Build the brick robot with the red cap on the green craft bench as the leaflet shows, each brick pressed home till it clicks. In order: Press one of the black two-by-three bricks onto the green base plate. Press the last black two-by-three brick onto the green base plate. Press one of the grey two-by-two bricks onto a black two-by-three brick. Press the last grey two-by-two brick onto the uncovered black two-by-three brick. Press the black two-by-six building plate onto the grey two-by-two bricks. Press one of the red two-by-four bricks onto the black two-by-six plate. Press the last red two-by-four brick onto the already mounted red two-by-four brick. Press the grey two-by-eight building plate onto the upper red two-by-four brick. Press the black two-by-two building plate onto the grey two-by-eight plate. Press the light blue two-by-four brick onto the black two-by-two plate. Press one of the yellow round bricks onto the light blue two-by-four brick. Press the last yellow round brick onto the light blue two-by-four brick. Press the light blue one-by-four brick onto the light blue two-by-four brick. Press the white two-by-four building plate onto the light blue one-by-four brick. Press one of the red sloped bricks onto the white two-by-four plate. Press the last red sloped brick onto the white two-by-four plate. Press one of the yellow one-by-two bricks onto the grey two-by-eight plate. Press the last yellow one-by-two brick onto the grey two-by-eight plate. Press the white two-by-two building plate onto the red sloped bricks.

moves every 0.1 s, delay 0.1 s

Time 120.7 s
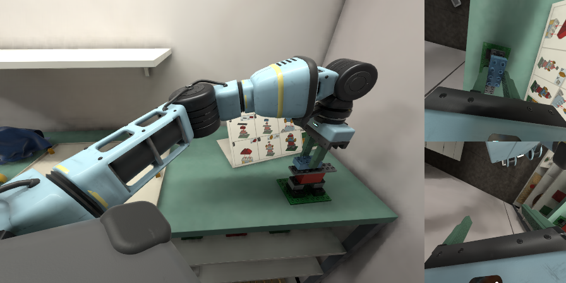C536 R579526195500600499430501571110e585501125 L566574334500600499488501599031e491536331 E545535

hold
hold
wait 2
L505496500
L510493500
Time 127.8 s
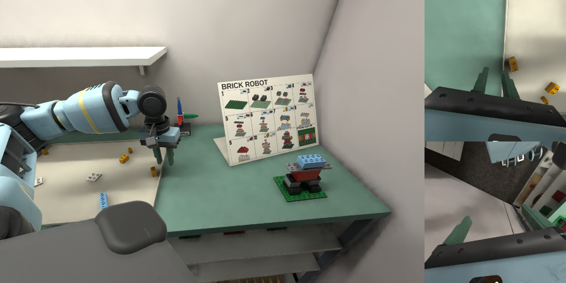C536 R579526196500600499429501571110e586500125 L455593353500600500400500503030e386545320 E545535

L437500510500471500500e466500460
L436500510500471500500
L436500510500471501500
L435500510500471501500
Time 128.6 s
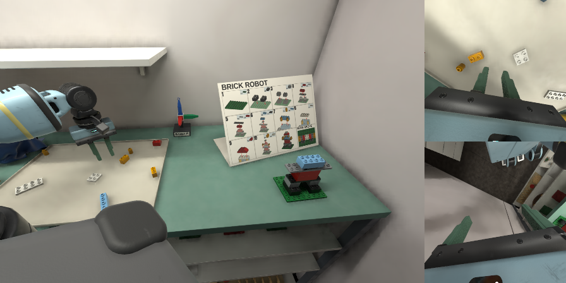C536 R579527196500600499429501571110e586501125 L403593361500600499429500430030e369545294 E545535

L436499510501476501500
L437499510500477501500
L436499511500479500500e501499502
L436500511501480501500e502501506
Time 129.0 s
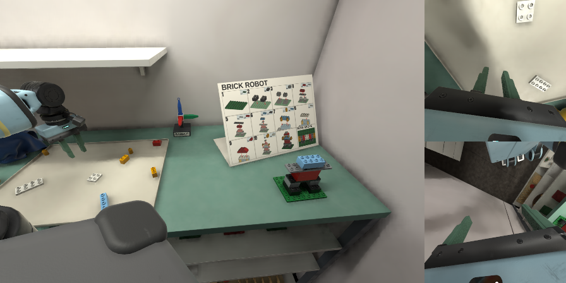C536 R579527196500600499429501571110e586501125 L375593366500600499458500409030e367544289 E545535

L436500511501482501500e505501512
L439500511500485501500e509500519
L447499510500490501500
L456500509501493501500
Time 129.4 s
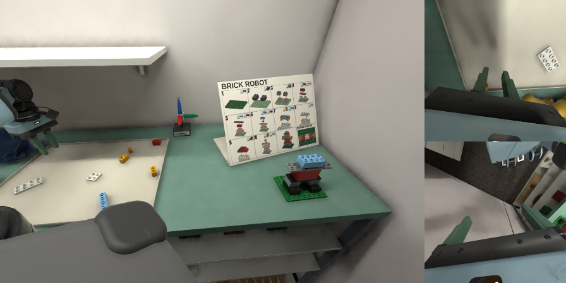C536 R579526195500600499429501571110e586501125 L348593370501600500482500402030e369543295 E545535

L467503507
L479505505
L491503503500501501500
hold
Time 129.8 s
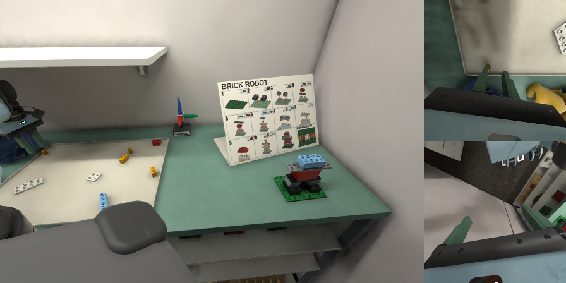C536 R579526196500600499429501571110e586500125 L335594372501600500487500401030e374544305 E545535

hold
hold
hold
hold
L500500501500499500500
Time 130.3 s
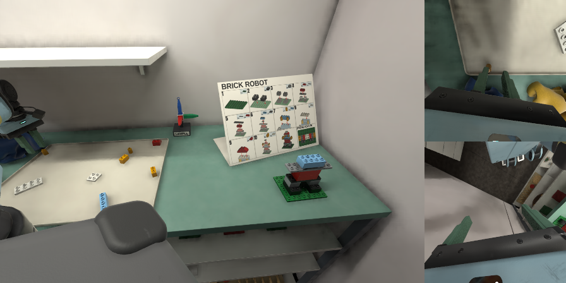C536 R579526196500600499429501571110e586500125 L336594372500600500486500401030e374543305 E545535

L498500504500493500500
L496500508500486500500
L495500510500483501500
L495500509500484501500
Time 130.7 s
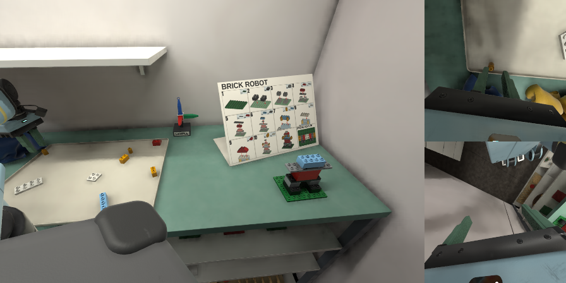C536 R579526196500600499429501571110e586500125 L334594374500600500500500400030e377543309 E545535

L497500505500490500500
hold
hold
hold
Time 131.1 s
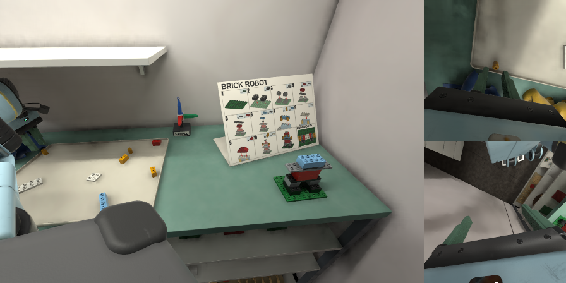C536 R579526196500600499429501571110e586500125 L333594376500600500513500401030e383543317 E545535

hold
hold
L500506500
L500512500
L500513500
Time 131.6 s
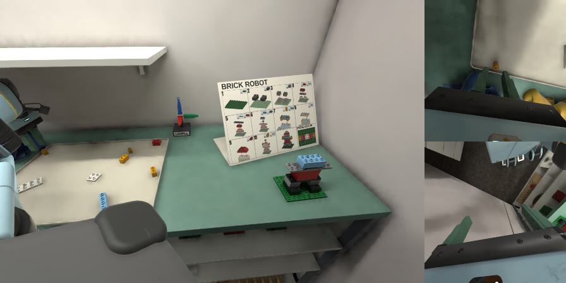C536 R579526196500600499429501571110e586500125 L333595376500600500512500401030e383544317 E545535

L500511500
L500507500
L501503500500500500470
hold
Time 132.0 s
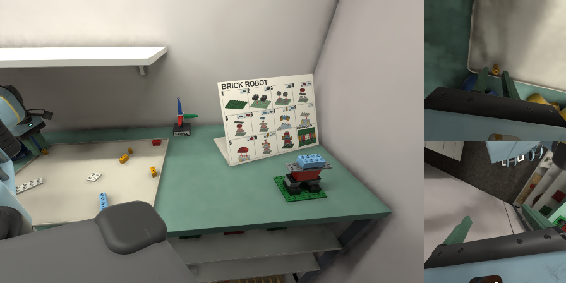C536 R579526196500600499429501571110e586500125 L333600376500600500512500401030e383546316 E545535

hold
hold
L499498500
L499488500
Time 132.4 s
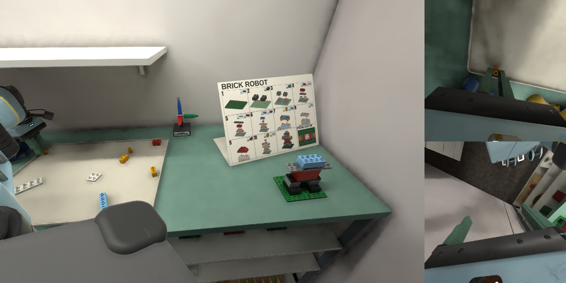C536 R579526196500600499429501571110e586500125 L334600376500600500512500401015e382545316 E545535

L502478500
L508482499
L514491497500502500500
L517497496
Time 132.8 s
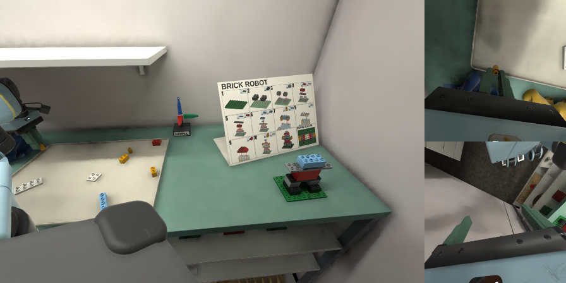C536 R579526196500600499429501571110e586500125 L335593376500600500512500401015e380543313 E545535

L519497496500502500500
L519496496500502500500
L520496496500503499500
L529498495500506499500
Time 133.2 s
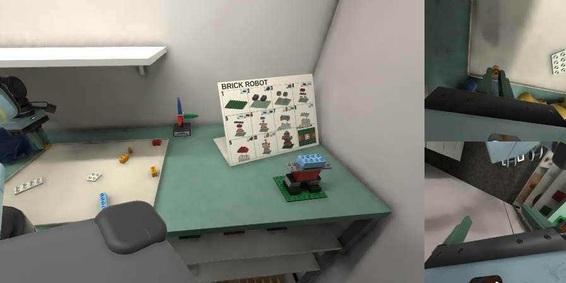C536 R579526196500600499429501571110e586500125 L342592374499600500509500400015e373543303 E545535

L543500492500511499500
L553500490500515499500e489504477
L559500488499518499500e492504482
L563500489499520499500e496502490
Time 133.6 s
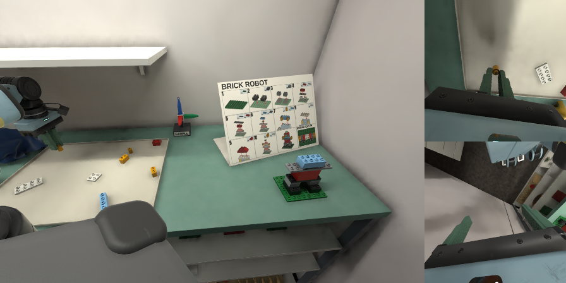C536 R579527196500600499429501571110e586501125 L359592371500600501494501400015e369544294 E545535

L565501488499523499500e498502494
L565500488499525499500e500501499
L565500488499526499500e502500505
L565501489499527500500e505502513
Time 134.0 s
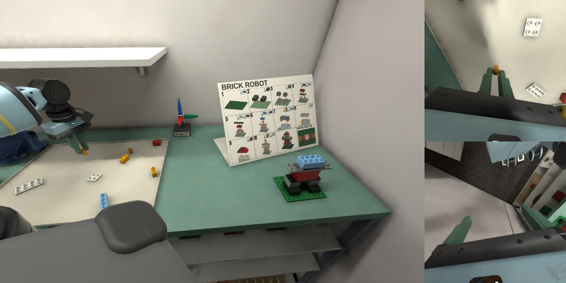C536 R579526196500600499429501571110e586501125 L387591366500600500462500407015e368544291 E545535

L566500489500529499500e507503517
L566501489500530499500
L565500488499530499500
L566500488499531499500
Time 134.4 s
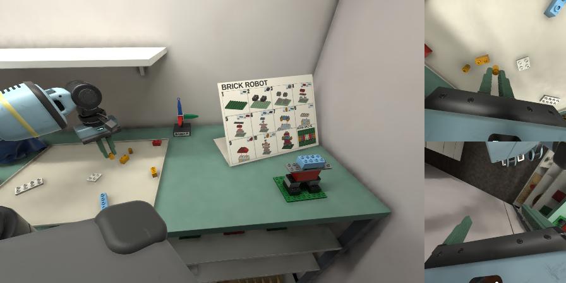C536 R579527196500600499429501571110e586501125 L414592361499600501428500431015e370545298 E545535

L565500489500531499500
L564501489500532499500
L564500489499532500500
L564500488499532500500
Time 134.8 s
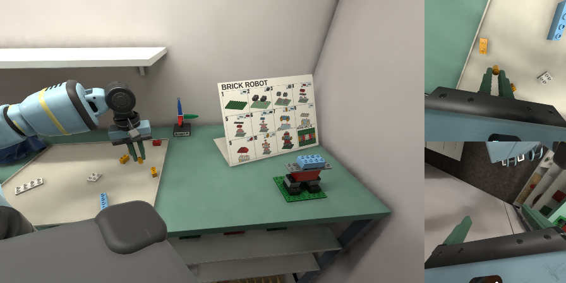C536 R579527196500600499429501571110e586501125 L446592355500600500403500477015e383545316 E545535

L565501488500532499500
L564500489500531499500
L564500489500531500500e550503536
L564499489500530500500e556500533
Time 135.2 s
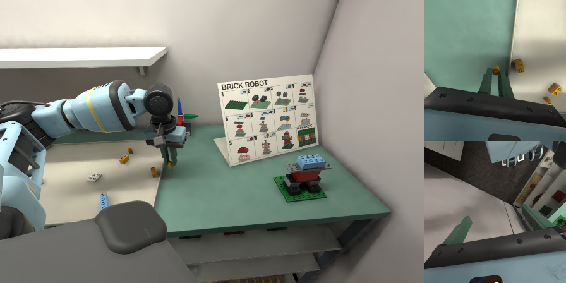C536 R579526196500600499429501571110e586501125 L470591350500600500402500519015e397546329 E545535

L564494489500530499500e556498527
L562488489499529499500e558496522
L561481489500528499500
L560477489500528500500
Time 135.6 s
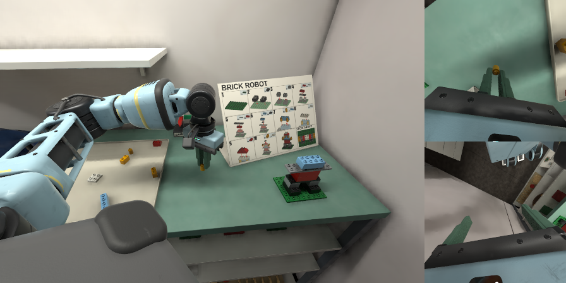C536 R579527196500600499429501571110e586501125 L501589345500600500423500564015e429545343 E545535

L559475489500526500500
L559475489500525500500
L560475490500523499500e562484496
L560475490500521499500e558477491
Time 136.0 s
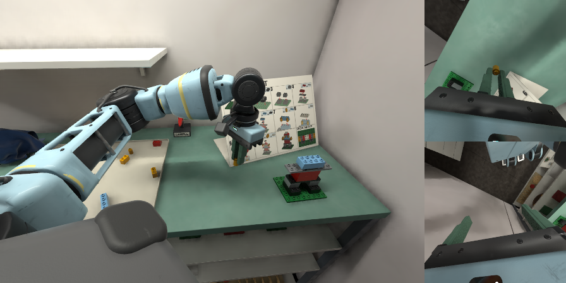C536 R579527196500600499429501571110e586501125 L527578340499600500453500589015e456540344 E545535

Re500502502 L559475489500520499500e558474485
L557477490501518500500e555480480
L554479491501515499500e555482476
L547487492500510499500
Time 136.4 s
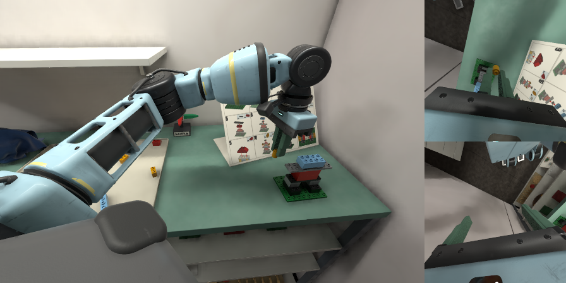C536 R579526196500600499429501571110e586501125 L552566335499600500481500598015e481530336 E545535

L536495494500505499500
L525501497
L512507499
L504508500
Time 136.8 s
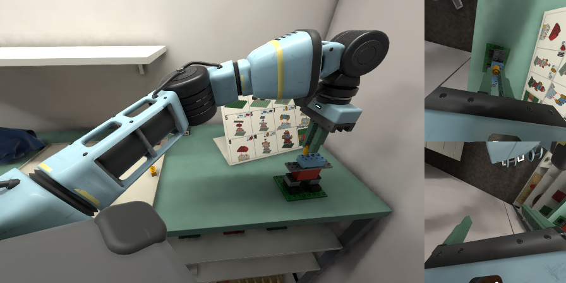C536 R579525195500600499429501571110e586500125 L565563332500600500488500599015e491528329 E545535

hold
hold
hold
hold
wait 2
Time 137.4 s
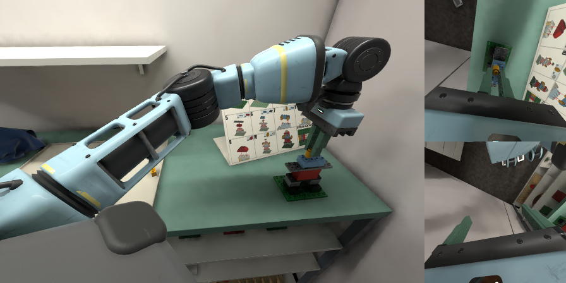C536 R579525195500600499429501571110e586500125 L566565332500600500487500599015e491529329 E545535

L499500501 B500499500
L497500503 B501497500
L496500504 B501495500
L495501504 B501493499
L493500505 B501491499
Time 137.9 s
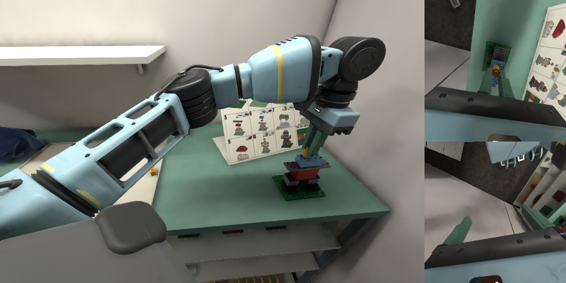C536 R579525195500600499429501571110e586500125 L565565333500600500487500599015e490530330 E545535

L491499507 B501490499
L490500508 B501489499
L489501508 B501487499
L488500509 B501486499
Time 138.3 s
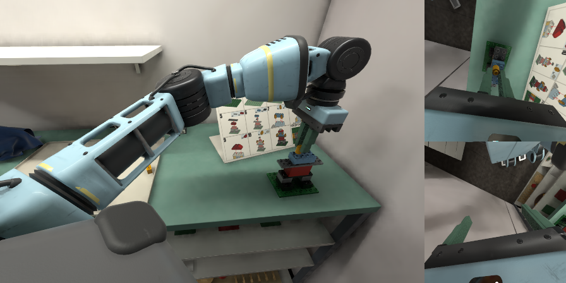C536 R579525195500600499429501571110e586500125 L560565337500600500487500599015e486530333 E545535

L488499509 B501485499
L488500510500499501500 B501485499
L487500511 B502484499
L486500511 B502484499
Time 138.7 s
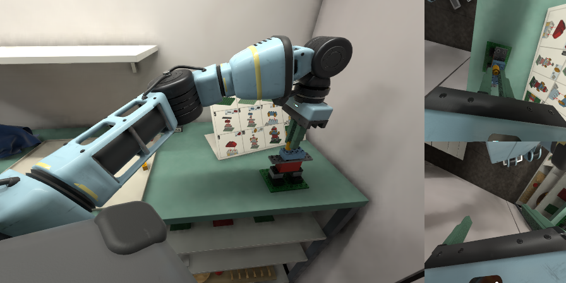C536 R579525195500600499429501571110e586500125 L555565341500600500486500599015e481531335 E545535

L486500511 B502484499
L486500511 B501484499
L486500511e486499505 B501484499
L487500510e487497504 B502485498
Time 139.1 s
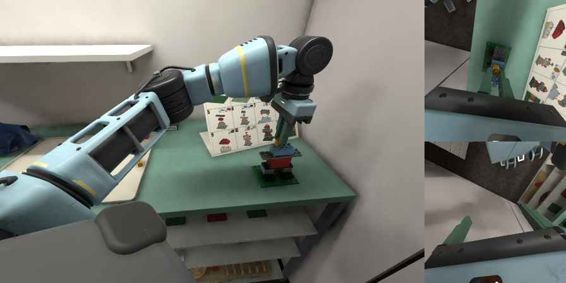C536 R579525195500600499429501571110e586500125 L549565346500600500486500599015e475531338 E545535

L488500510 B502485498
L489501509500499500500 B501486499
L490499508 B501488500
L490499507 B501489499
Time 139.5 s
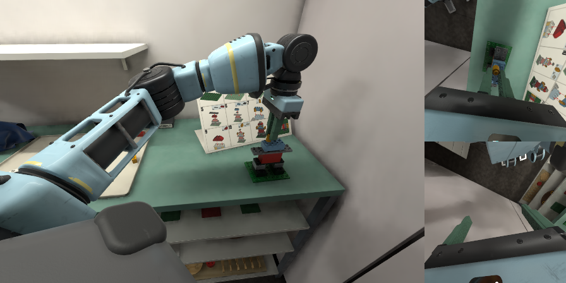C536 R578524195500600499429501571110e585500126 L544564349500600500486500599015e470530340 E545535

L491500507 B501490499
L493501506 B501492499
L495500504 B501494500
L496500504 B500495500
